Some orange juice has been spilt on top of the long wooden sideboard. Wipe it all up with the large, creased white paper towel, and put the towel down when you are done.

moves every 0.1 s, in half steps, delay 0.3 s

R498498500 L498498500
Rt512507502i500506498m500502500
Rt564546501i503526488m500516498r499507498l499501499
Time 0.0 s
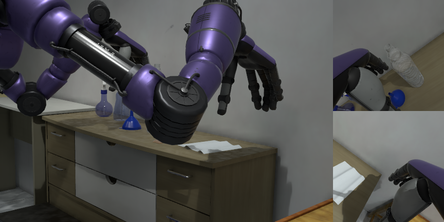C508 R565543614500600500575500567168t526482716i537682718m507683719r478684713l451681680e505529490 L466538729500600500425500433168t526518716i537318718m507317719r478316713l451319680e358552714

R497498497t600598476i507551469m500540492r498521493l495508495
Rt586640441i509558458m501560479r494551474l489518488
R499498498t515647418i507540467m501562465r493551471l482532473
Rt467604438m501533477r494541470l484527474
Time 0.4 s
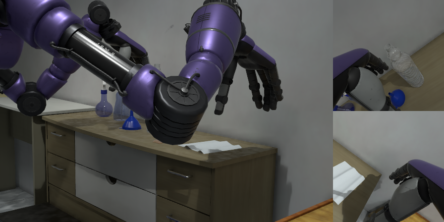C508 R565543614500600500575500567162t570507720i538697713m507694718r478688712l451679681e505529491 L466538729500600500425500433168t526518716i537318718m507317719r478316713l451319680e358551714

Rt471547470i501509490m500518483r497519483l491515484
Rt483514492m500509491r499510489l496507491 L497498497
Rt492505498i500504495l498505494
R487506503500500498500t493504499i501508490m500503497l498505494
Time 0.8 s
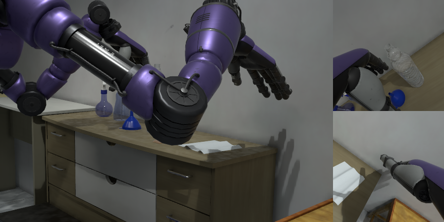C508 R565543614500600500575500566050t609674633i546741681m508760687r470747678l433707659e505530490 L466538729500600500425500433168t526518716i537318718m507317719r478316713l451319680e358551714

R471518507503502497500t496502499l499505494
R453532515503502495500t498501500l499504495
R436544523503504495500t501500500l499504495
R427554529503504495500t500500501l499504495
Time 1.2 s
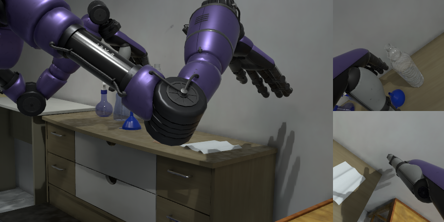C508 R563544615501600500575499566048t598682630i546744679m508769678r469754670l431710655e505530490 L465538729500600500425500433168t526518716i537318718m507317719r478316713l451319680e358552714

R422560530503502495500t502499500l499504495
R422558530503502495500t499500500
R424556532503502495500t502499500l499504495
R426558533503502497500t498501500l499505494
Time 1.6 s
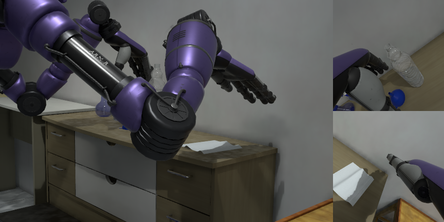C508 R550555621507600504577492563050t599681630i546746676m508769678r469754670l431712653e498538488 L465538729500600500425500433168t526518716i537318718m507317719r478316713l451319680e358551714

R428562531503502497500l500503496
R428562531505502497500l500503496
R427558529505502497500t501499500l499503496
R425554526503502495500t499500500l499503496
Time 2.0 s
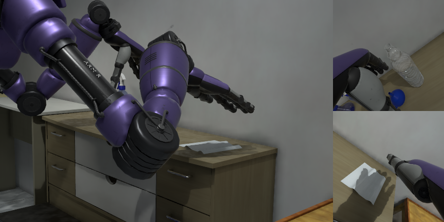C508 R534568628513599508579485559050t599681630i546746676m508769678r469754670l430716649e489549489 L465538729500600500425499433168t526518716i537318718m507317719r478316713l451319680e358551714

R427552527503502495500t500499500l499503496
R435548527503500497500t499500500l500500499
R449540522502500499500l500499501
R467526514l500498502e488514522
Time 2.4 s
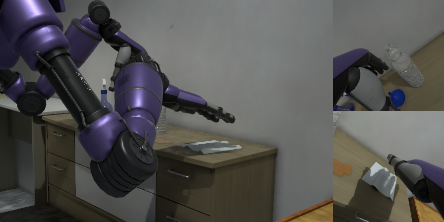C508 R519580635518598512580478556049t598682630i546746676m508769678r469754670l430718646e477561492 L465538729500600500425500433168t526518716i537318718m507317719r478316713l451319680e358551714

R484510504500498502500l501498503
hold
hold
R500498498l500499500
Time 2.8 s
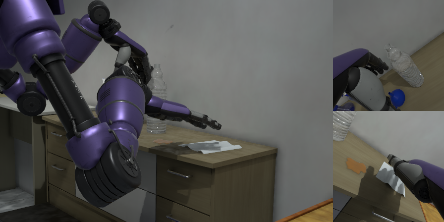C508 R509588640522597514580475554050t597681630i546746676m508769678r469754670l430716647e468568495 L465538729500600500425500433168t526518716i537318718m507317719r478316713l451319680e358551714

hold
hold
hold
R499498498
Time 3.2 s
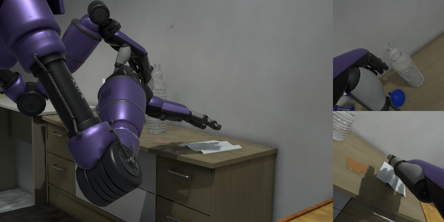C508 R510587639520597514580476555050t597682630i546746676m508769678r469754670l431715649e469568494 L465538729500600500425500433168t526518716i537318718m507317719r478316713l451319680e358552714

hold
hold
R500504500
R509530506506500493500
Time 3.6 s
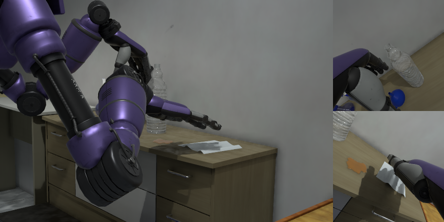C508 R510587639520597514580476555050t597682630i546746676m508769678r469754670l430715649e469567494 L465538729500600500425500433168t526518716i537318718m507317719r478316713l451319680e358552714

R519560515510500486500
R527576517513500483500e464514478
R529576516515500481500
R518566509512500485500
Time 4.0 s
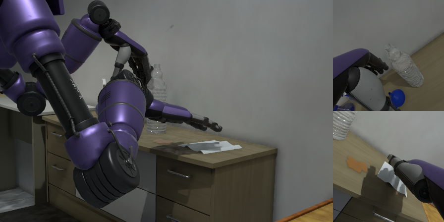C508 R511592641523596515579472554050t597682630i546746676m508769678r469754670l430715649e468568493 L465538729500600500425500433168t526518716i537318718m507317719r478316713l451319680e358551714

R508556502509500490500e475512492
R503548503508500492500
R497544503506500493500
R475528502503500497500i501503495
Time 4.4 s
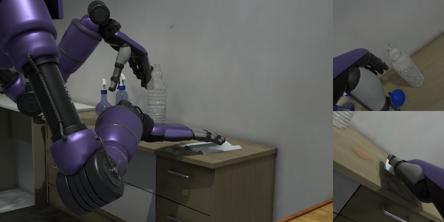C508 R517607644534592522575460552050t597682630i546746676m508769678r469754670l430715649e459571488 L465538728500600500425500433168t526518716i537318718m507317719r478316713l451319680e358552714

R452516502i502502497
R439508503t502500500i502501497e482516522
R436508506i502501497
R439506513t500501500i502500497
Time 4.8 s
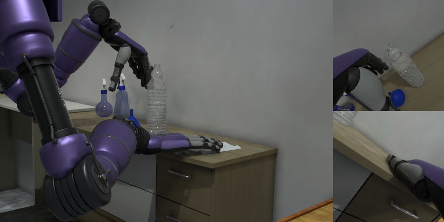C508 R515613645538589527573454549052t597682630i546751670m508769678r469754670l430715649e453573485 L465538728500600500425500433168t526518716i537318718m507317719r478316713l451319680e358552714

R439506519t499500500i502501496
R445504527t498501500i502502493e489520549
R452504535t501500500i501502495m500499501
R462504534t501500500i499499502r500499501
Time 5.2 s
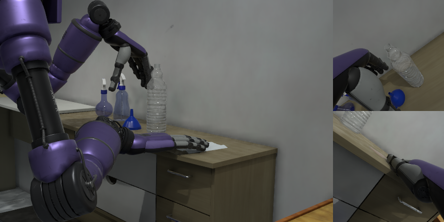C508 R502614648538589527574453549052t598682630i547751669m508769678r469754670l430715649e445577487 L465538728500600500425500433168t526518716i537318718m507317719r478316713l451319680e358552714

R470502529i499500503m500498502
R475502525t499500500i499499504r500498502
R478502523t497500501i499499503m501497502e504508540
R475504525t500499501m501497503
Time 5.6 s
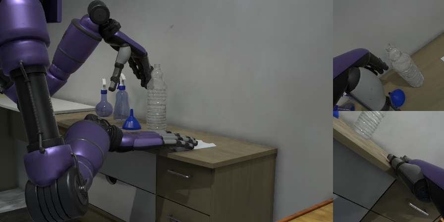C508 R493614654538589526574454549053t599682630i548752666m507770677r469754669l430715649e439581494 L465538729500600500425500433168t526518716i537318718m507317719r478316713l451319680e358552714

R475504527
R475504527t501500500r500499502
R475504527i501499501m501498503
R477502525e506506543
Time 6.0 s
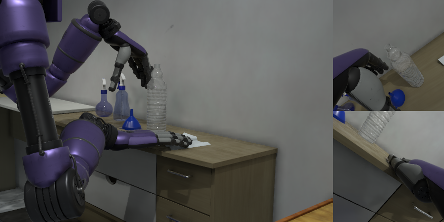C508 R489614660538589526574454549052t596682630i546752669m507769677r469754670l430715649e437583500 L465538728500600500425500433168t526518716i537318718m507317719r478316713l451319680e358552714

R477502525i501498501
R477502527t501500500
R474504528
R470506527
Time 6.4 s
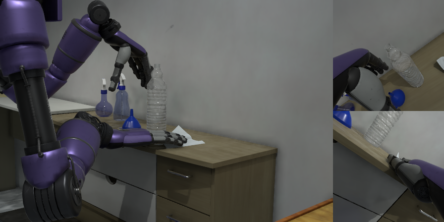C508 R484613666538589526574454549052t597682630i547751669m508769678r469754671l430715649e434586506 L465538729500600500425500433168t526518716i537318718m507317719r478316713l451319680e358552714

R465508522t503499500m501498503
R456506511t502499500i501499502r501498501e491504527
R449506497m501497503r501498501
R450506485t501500500
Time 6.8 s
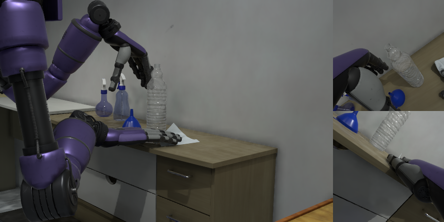C508 R479613672538589526574454549052t598682630i547751669m508769678r469754671l430715649e430587513 L465538729500600500425500433168t526518716i537318718m507317719r478316713l451319680e358552714

R455504474t497501500
R464504464e496500483
R470504457
R485504453t499500500i499499502
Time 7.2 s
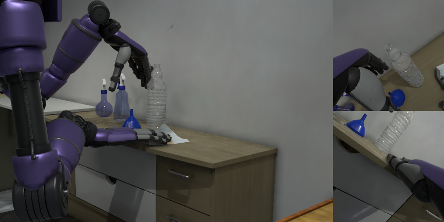C508 R469614670539588526573453549053t601681630i547751669m508768678r470753670l430715649e425588513 L465538729500600500425500433168t526518716i537318718m507317719r478316713l451319680e358551714

R502504453r499500501
R526504463m499498503e528490480
R543504476m498498503
R550504496
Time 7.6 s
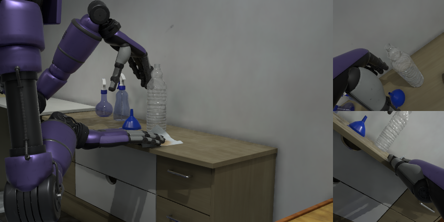C508 R464613661538588526573453550052t597682630i548751669m509768678r470753671l430715649e422588504 L465538729500600500425500433168t526518716i537318718m507317719r478316713l451319680e358552714

R546504512i498498501
R543504526t499501500m498497502e531504547
R535506534
R524506541
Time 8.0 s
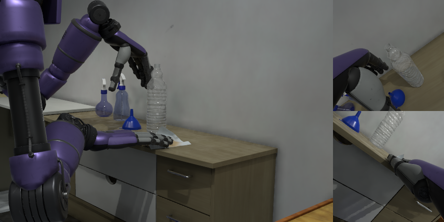C508 R473614659538588527572453551052t598682630i547752670m508769679r469753671l430715649e428585499 L465538728500600500425500433168t526518716i537318718m507317719r478316713l451319680e358552714

R509504544t501499500
R489504543t502499500i501498502m501498503r501500500e506508564
R468502535t500499500m502498503
R455504515m503498503
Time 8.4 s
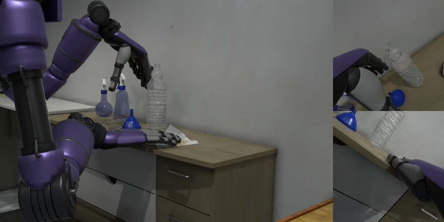C508 R479614666539588526573453550051t597682630i545751669m506768678r468753671l430715649e431586506 L465538728500600500425500433168t526518716i537318718m507317719r478316713l451319680e358552714

R447504497t499500501i502499502
R450504479t502500500e489502493
R457504466i502498503m502497503r500499501
R466504454t499500500
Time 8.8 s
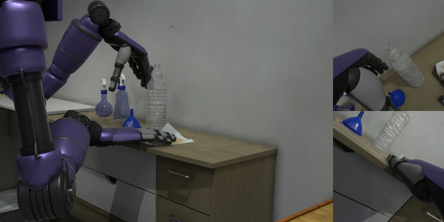C508 R473614672538589526574454549052t597682630i546751669m507769678r469754670l430715649e427588514 L465538729500600500425500433168t526518716i537318718m507317719r478316713l451319680e358552714

R478504449
R500506451r499500500e517492467
R523508460i499498502m499498503
R540508479m498499502
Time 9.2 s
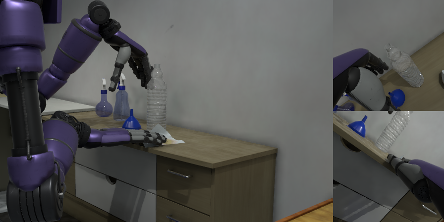C508 R464613664538589526573454550051t598682630i548751670m509768678r470753671l430715649e423588508 L465538729500600500425500433168t526518716i537318718m507317719r478316713l451319680e358552714

R549506496i497498502m497498503
R548506514e536500536 L500498500
R548506523t498501500
R552504524r501500500
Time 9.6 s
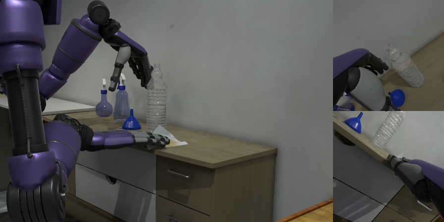C508 R470614658539588527572453551052t597682630i549751669m509769678r469754671l430715649e426586499 L465538728500600500425500433168t526518716i537318718m507317719r478316713l451319680e358552714

R553504518m499498502
R557504502t501500500e545492524 L499498498
R557504488
R554504475t501499501
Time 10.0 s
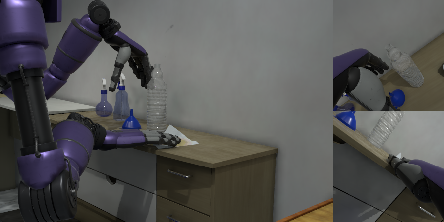C508 R480614663539588526572453550051t595683630i547751669m507768679r469753671l430715649e432585503 L465538729500600500425500433168t526518716i537318718m507317719r478316713l451319680e358551714

R551504463
R553506454e540480471
R557506447
R555506440
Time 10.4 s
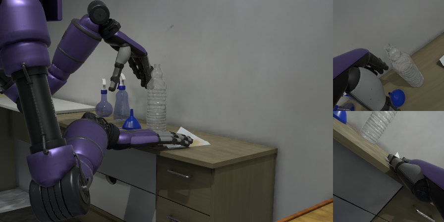C508 R492613660538589526572454551051t597682630i547751669m507768679r470753671l430715649e439583501 L465538729500600500425500433168t526518716i537318718m507317719r478316713l451319680e358552714

R552506435m499498502e534472455
R552504435
R546498442i498499503
R521474458497504505500t500500499e534480488
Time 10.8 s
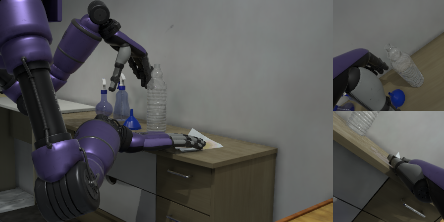C508 R503613649538589526572454552052t597682631i547751669m508768678r470754670l430715649e446577490 L465538729500600500425500433168t526518716i537318718m507317719r478316713l451319680e358552714

R493446471494504509500
R474430473491504510500i500501499m500501500
R464430464489502512500i501503496m501502498
R460436457486502513500i502503495e531492516
